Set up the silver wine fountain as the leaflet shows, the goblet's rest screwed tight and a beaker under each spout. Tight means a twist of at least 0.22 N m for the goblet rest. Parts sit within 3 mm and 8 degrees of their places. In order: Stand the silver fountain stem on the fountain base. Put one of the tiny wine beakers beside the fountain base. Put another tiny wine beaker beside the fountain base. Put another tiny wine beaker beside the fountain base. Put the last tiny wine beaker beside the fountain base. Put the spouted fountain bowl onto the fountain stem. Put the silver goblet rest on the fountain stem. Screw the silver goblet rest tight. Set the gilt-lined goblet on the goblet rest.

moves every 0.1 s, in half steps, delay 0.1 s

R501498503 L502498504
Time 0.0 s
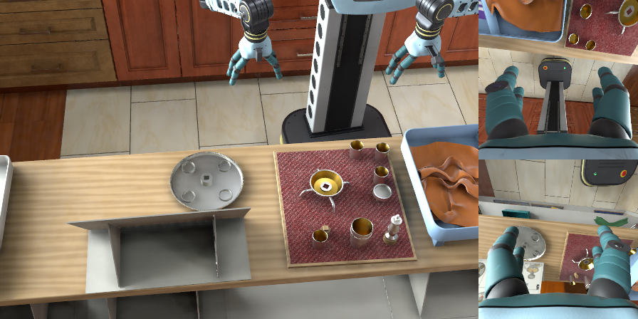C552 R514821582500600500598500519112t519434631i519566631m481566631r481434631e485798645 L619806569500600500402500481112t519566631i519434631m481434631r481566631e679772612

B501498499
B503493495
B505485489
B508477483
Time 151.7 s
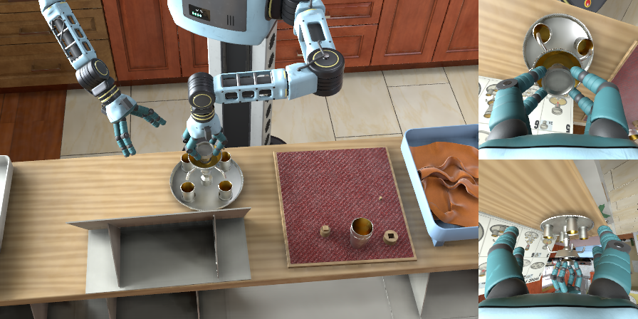C552 R437854553559571460556500583112t519434631i519566631m481566631r481434631e373773631 L481843533500600500595500531034t519525631i519475632m481475631r481525631e556785547

Lt500507500i500493499m500493500r500507500
Lt500507500i500493499m500493500r500507500
Lt500504500i500496500m500496500
Lr500502500
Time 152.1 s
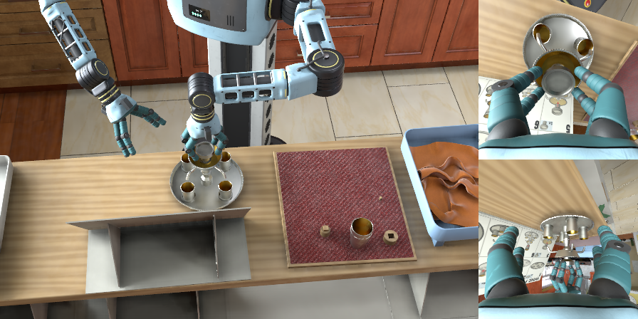C552 R437854553559571460556500583112t519434631i519566631m481566631r481434631e373773631 L481843534500600500595500531048t519532631i519468631m481469631r481531631e556785547

L502498501500476500500
L502498501500432500500
L502498501500392500500
L502500501500368500500
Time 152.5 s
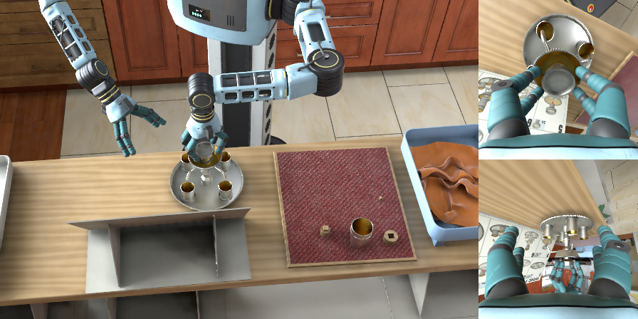C552 R437854553559571460556500583112t519434631i519566631m481566631r481434631e373773631 L481843534500600500587500550049t519533631i519468631m481468631r481532631e556785547

L502500501500360500500e496494500
L502500501500356500500
L502498501500356500500
L501498503500356500500
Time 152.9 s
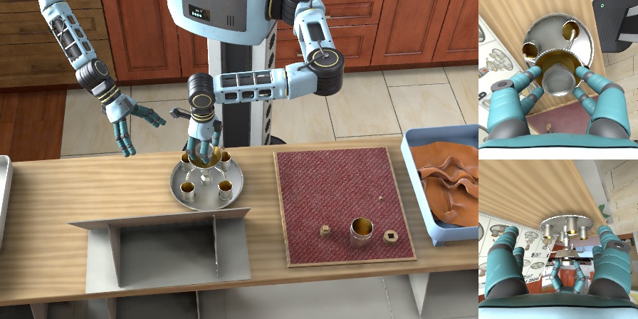C552 R437854553559571460556500583112t519434631i519566631m481566631r481434631e373773631 L481843533500600501526499597049t519533631i519468631m481468631r481532631e556784547

L502498501500356500500
L502500501498356499500
L502500501498356499500
L501500503498356499500e496494500
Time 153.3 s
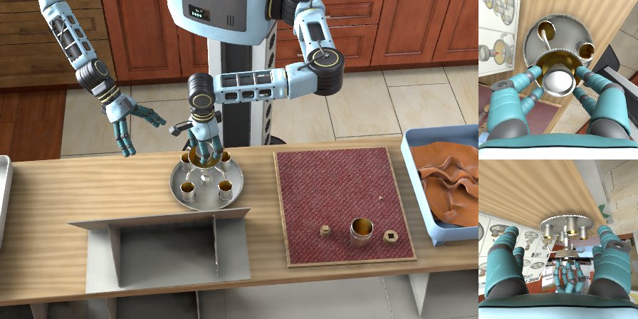C552 R437854553559571460556500583112t519434631i519566631m481566631r481434631e373773631 L481843533500600501456499590049t519533631i519468631m481468631r481532631e556784547

L501500503499356502500
L501498503499356502500
L503500502500356500500
L503500502500356500500
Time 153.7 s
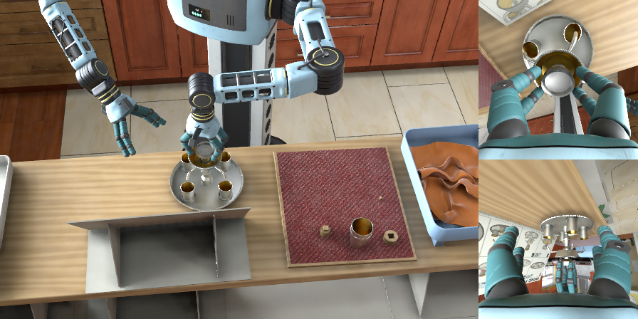C552 R437854553559571460556500583112t519434631i519566631m481566631r481434631e373773631 L481843534500600500402500519049t519533631i519468631m481468631r481532631e556783547

L502500501500356500500e496496500
L501498503500356500500
L501498503500356500500
L501498503500356500500
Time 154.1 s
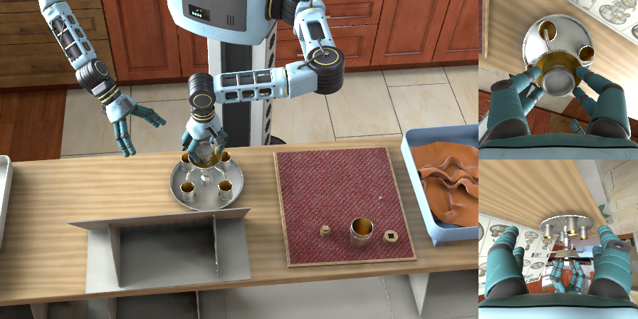C552 R437854553559571460556500583112t519434631i519566631m481566631r481434631e373773631 L481843534500600500419500442049t519533631i519468631m481468631r481532631e556783547

L501498503500356500500
L502498501500356500500e496494500
L502498501500356500500
L502500501500356500500
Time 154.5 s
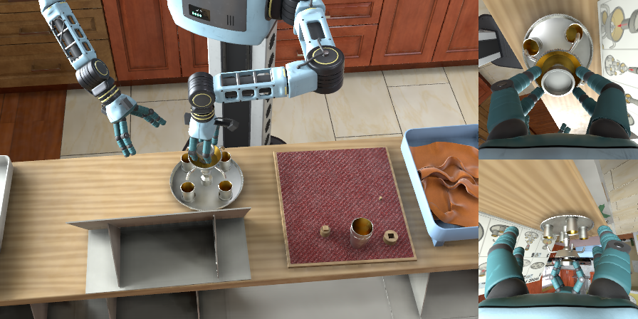C552 R437854553559571460556500583112t519434631i519566631m481566631r481434631e373773631 L481843534500600500487500401049t519533631i519468631m481468631r481532631e556783547

L501500503500356500500
L501500503500356500500e497492501
L502498501500356500500
L502498501502356501500
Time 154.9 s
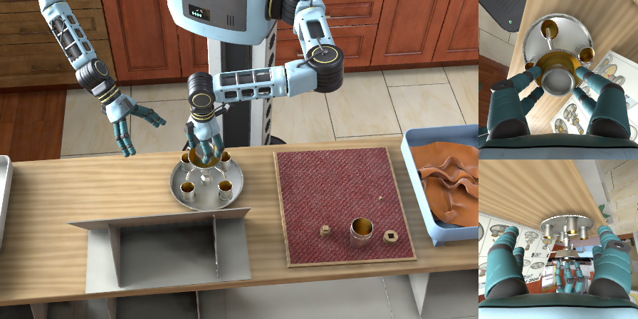C552 R437854553559571460556500583112t519434631i519566631m481566631r481434631e373773631 L481843534500600499564499423049t519533631i519468631m481468631r481532631e556782547

L502498501502382501500
L502500501500424500500
hold
hold
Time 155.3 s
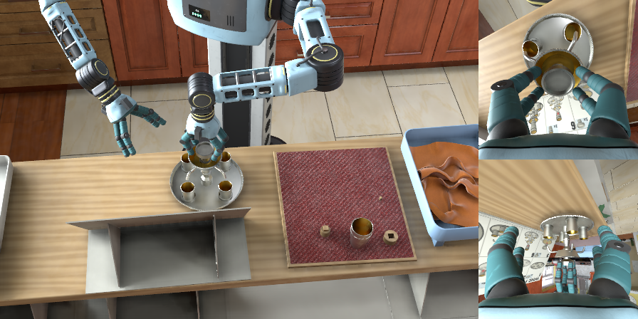C552 R437854553559571460556500583112t519434631i519566631m481566631r481434631e373773631 L481843533500600500596500474049t519533631i519468631m481468631r481532631e556781547

hold
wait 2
Lt500495500i500505500m500505500r500495500
hold
Lt500495500i500505500
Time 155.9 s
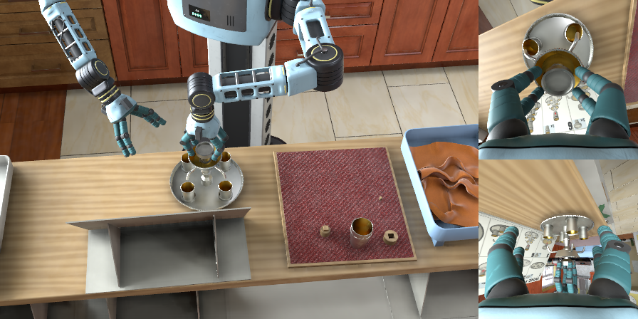C552 R437854553559571460556500583112t519434631i519566631m481566631r481434631e373773631 L481843533500600500597499476045t519530631i519470631m481470631r481530631e556781547

Lt500495500i500505500m500504500r500496500
Lt500495500i500505500m500504500r500496500
Lt500495500i500505500m500504500r500496500
Lt500501500i500500499m500501501r500496501
Lt500497500i500505499m500503500r500497500
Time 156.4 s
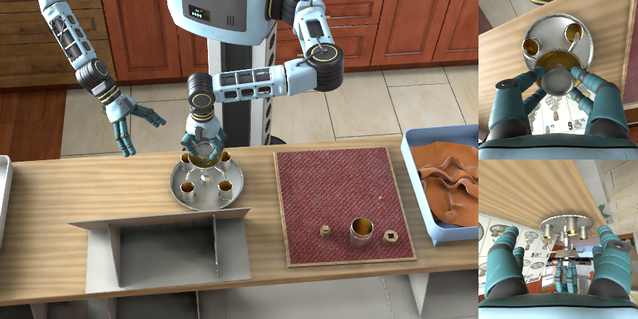C552 R437854553559571460556500583112t519434631i519566631m481566631r481434631e373773631 L481843533500600500597500476037t519526631i519473631m481474631r481525631e556781547

Lt500492497i500513496m500511497r500490497
Lt500489497i500517496m500515496r500487496
Lm500514496r500487496
Li500515496
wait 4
L501500503500514500500
L501502503500530500500
L501502503500560500500
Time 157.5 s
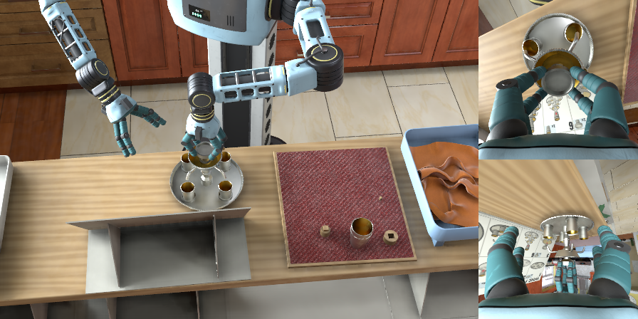C552 R437854553559571460556500583112t519434631i519566631m481566631r481434631e373773631 L481843533500600500596500473033t519524631i519475631m481476631r481524631e556781547

L502502501500586500500
L502502501500606500500t499490497i500516495m500515495r500485495
L502502501500614500500t499489497i500518494m500517494r500483494
L502502501500616500500t499488496i500520493m500519493r500482493
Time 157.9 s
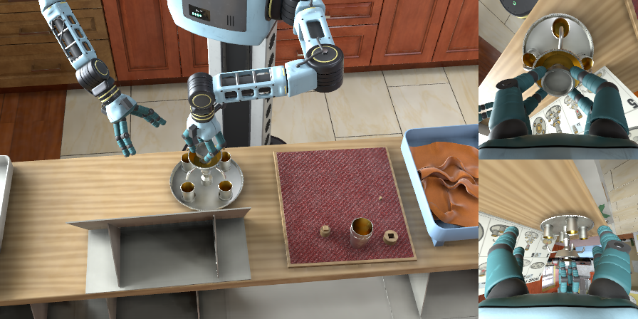C552 R437854553559571460556500583112t519434631i519566631m481566631r481434631e373773631 L481843534500600500573500432032t519524631i519475631m481476631r481524631e556781547

L502502501500616500500r500482494e500498500
L502502501500616500500
L502500501500610500500t500488497
L502500501500580500500
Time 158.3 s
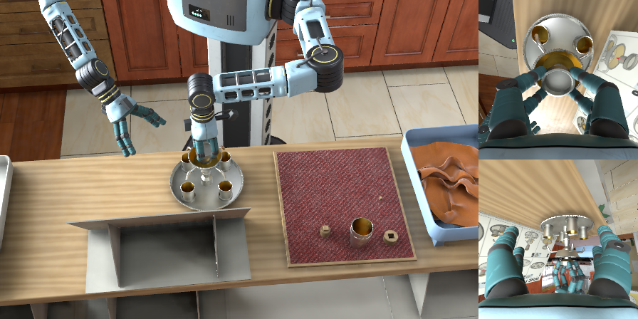C552 R437854553559571460556500583112t519434631i519566631m481566631r481434631e373773631 L481843534500600500525500403032t519524630i519476631m481477631r481523630e556782547

hold
hold
hold
hold
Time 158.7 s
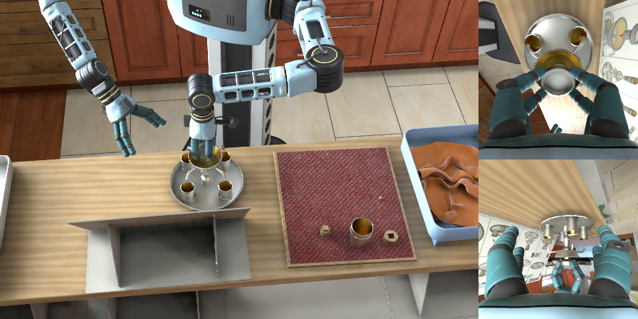C552 R437854553559571460556500583112t519434631i519566631m481566631r481434631e373773631 L481843534500600500490500400032t519524630i519476631m481477631r481523630e556782547

Lt499492498i500514496m500512496r500488496
L502502501500508500500i500515496m500513496r500487496
L502502501500520500500t499490497i500517495m500516495r500485495
L502502501500546500500t500488497i500519494m500518494r500483494
L502502501499574502500i500520494m500519494r500482494
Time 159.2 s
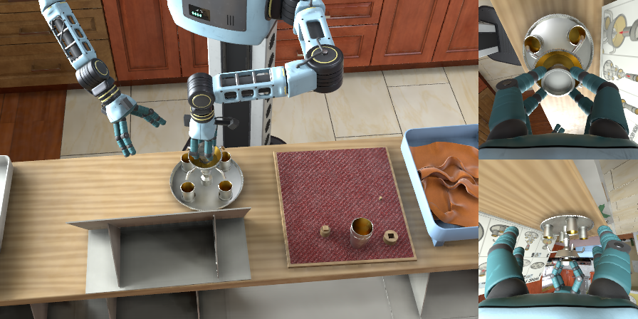C552 R437854553559571460556500583112t519434631i519566631m481566631r481434631e373773631 L481843534500600500484500401032t519524630i519476631m481476631r481524630e556782547

L502502501499598502500
L502502501500610500500
L502502501500614500500
L502502501500616500500
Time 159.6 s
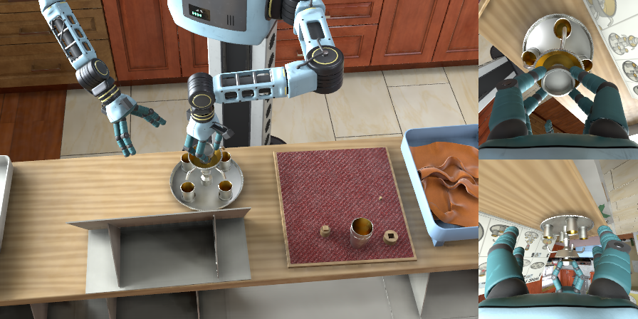C552 R437854553559571460556500583112t519434631i519566631m481566631r481434631e373773631 L481843534500600500436500423032t519524630i519476631m481477631r481523630e556783547

L502502501499616502500
L502502501499616502500e500500500
L502502501499596502500
L502500501500562500500
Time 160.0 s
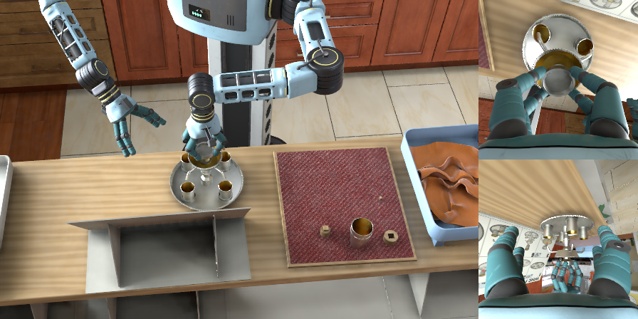C552 R437854553559571460556500583112t519434631i519566631m481566631r481434631e373773631 L481843534500600500405500470032t519524630i519476631m481477631r481523630e556783547

hold
hold
hold
hold
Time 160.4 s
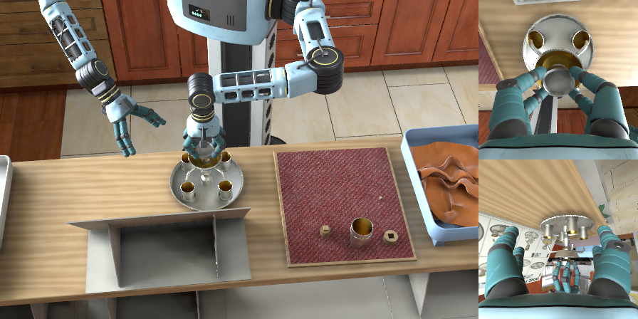C552 R437854553559571460556500583112t519434631i519566631m481566631r481434631e373773631 L481843534500600500400500496032t519524630i519476631m481477631r481523630e556783547

L502502501500514500500
L501502503500532500500
L502502501500562500500
L502502501499586502500
L502502501499604502500
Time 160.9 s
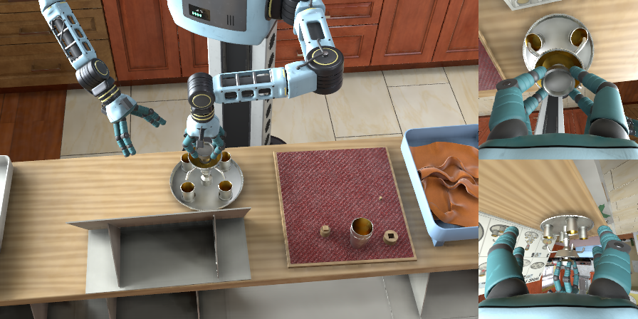C552 R437854553559571460556500583112t519434631i519566631m481566631r481434631e373773631 L481843534500600500401500511032t519524630i519476631m481477631r481523630e556783547

L502502501500614500500
L502502501500616500500
L502502501500616500500
L502502501500616500500e500500500
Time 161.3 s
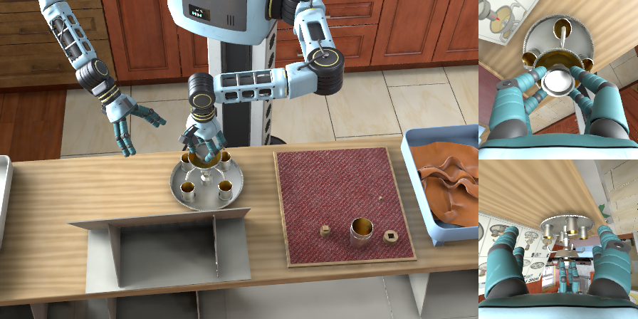C552 R437854553559571460556500583112t519434631i519566631m481566631r481434631e373773631 L481843534500600500424500565032t519524631i519476631m481477631r481523630e556784547

L502502501500610500500
L502502501500580500500
L501502503500546500500
hold
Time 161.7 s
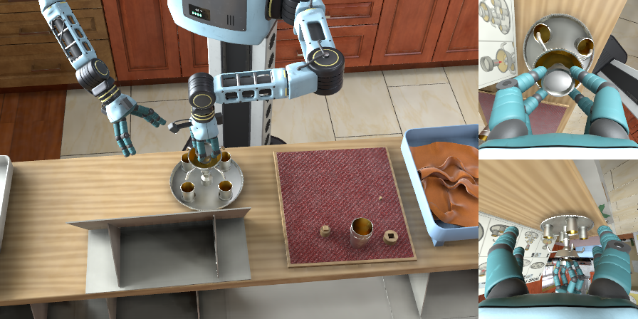C552 R437854553559571460556500583112t519434631i519566631m481566631r481434631e373773631 L481843534500600500475500597032t519524631i519476631m481477631r481523630e556784547

hold
hold
hold
L502502501500514500500
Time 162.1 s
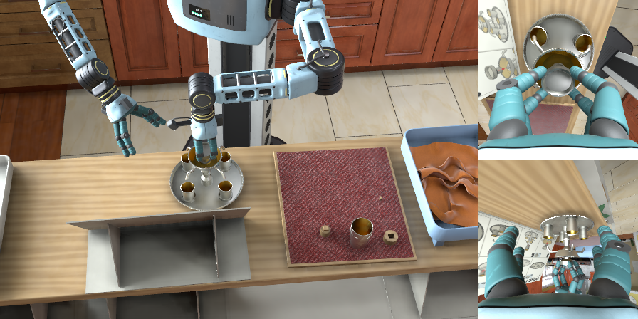C552 R437854553559571460556500583112t519434631i519566631m481566631r481434631e373773631 L481843534500600500483500598032t519524631i519476631m481477631r481523630e556784547

L502502501500530500500
L502502501500560500500
L502502501500586500500
L502502501500606500500
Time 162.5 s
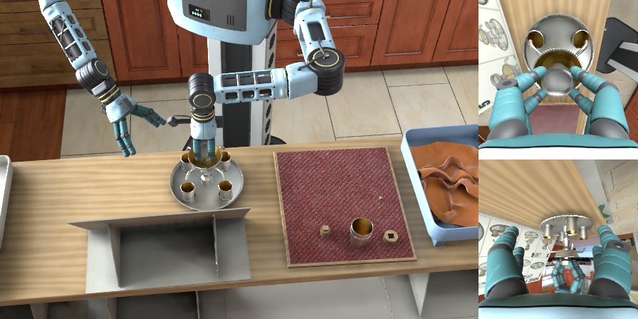C552 R437854553559571460556500583112t519434631i519566631m481566631r481434631e373773631 L481843534500600500503500600032t519524631i519476631m481477631r481523630e556784547

L502502501500614500500
L502502501500616500500
L501502503500616500500e496496500
L501502503500616500500
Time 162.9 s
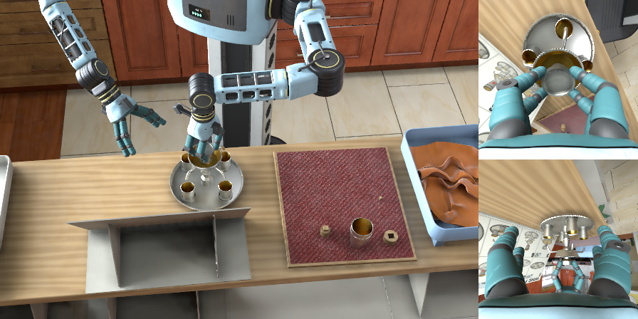C552 R437854553559571460556500583112t519434631i519566631m481566631r481434631e373773631 L481843534500600500561500579032t519524631i519476631m481477631r481523630e556785547

L502500501500610500500
L502500501501580498500
hold
L501500503500518500500
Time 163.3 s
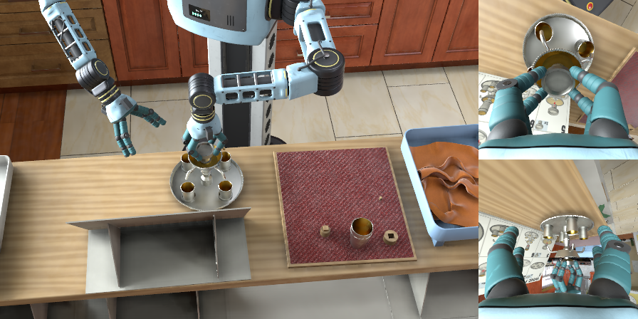C552 R437854553559571460556500583112t519434631i519566631m481566631r481434631e373773631 L481843533500600500594500535032t519524631i519476631m481477631r481523630e556784547

Lt499493498i501514496m501513496r501488496
Li501514496m501513496r501488496
Li501514496m501513495r501488496
Lt500496499i501507498m501507498r501493498
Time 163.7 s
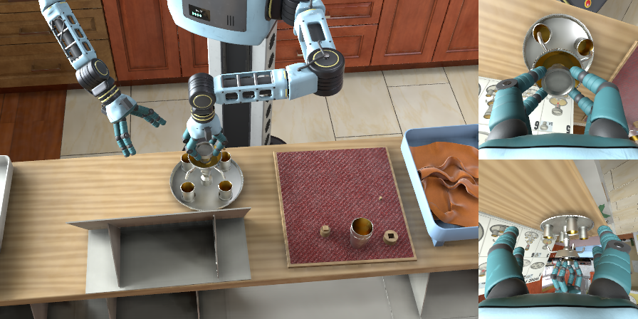C552 R437854553559571460556500583112t519434631i519566631m481566631r481434631e373773631 L481843534500600500595500531033t519524631i519476631m481476630r481524630e556784547

L502498501t500499500i500499500m500500501r500499500
Lt500502500i500498500m500498500r500502500
Lt500504500i500496500m500496500r500504500
Lt500507500i500494500m500494500r500507500
Lt500506500i500494500m500493500r500507500
Li500496500m500495500r500504500
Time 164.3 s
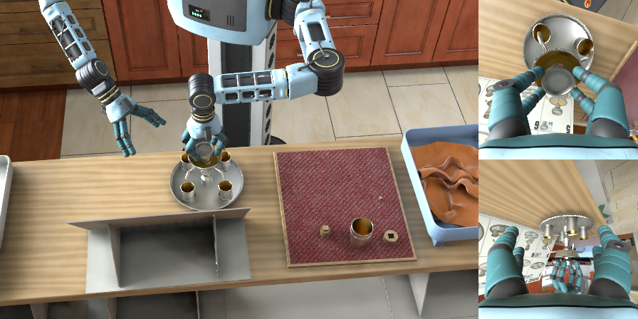C552 R437854553559571460556500583112t519434631i519566631m481566631r481434631e373773631 L481843533500600500595500531043t519530631i519470631m481471631r481529630e556784547

Lm500498500
L502498501500476500500
L502498501500432500500
L501498503500390500500
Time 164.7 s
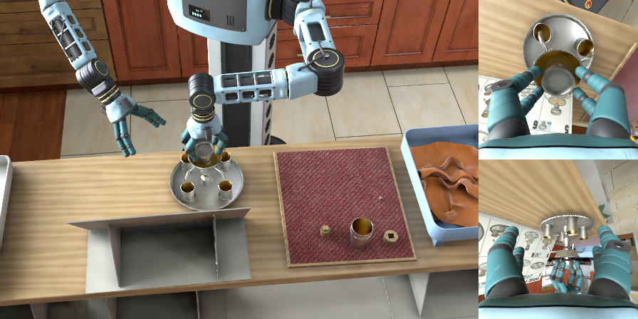C552 R437854553559571460556500583112t519434631i519566631m481566631r481434631e373773631 L481843533500600500593500537048t519532631i519468631m481468631r481532630e556784547

L501500503500366500500
L501500503500360500500
L502500501500358500500
L502498501500356500500e496492500
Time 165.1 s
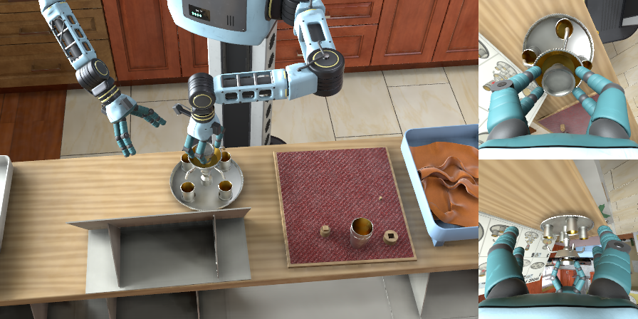C552 R437854553559571460556500583112t519434631i519566631m481566631r481434631e373773631 L481843534500600500545500589049t519532631i519468631m481468631r481532630e556785547

L502498501500356500500
L502498501500356500500
L502500504500356500500
L502500504500356500500
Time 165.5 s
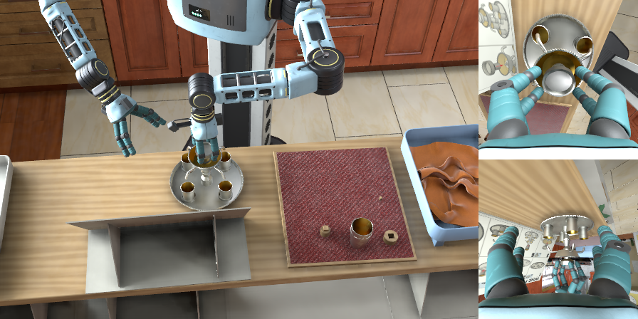C552 R437854553559571460556500583112t519434631i519566631m481566631r481434631e373773631 L481843533500600501466499594049t519532631i519468631m481468631r481532630e556784547

L501500503500356500500
L502500501500356500500
L502500501500356500500e496494500
L502500501500380500500
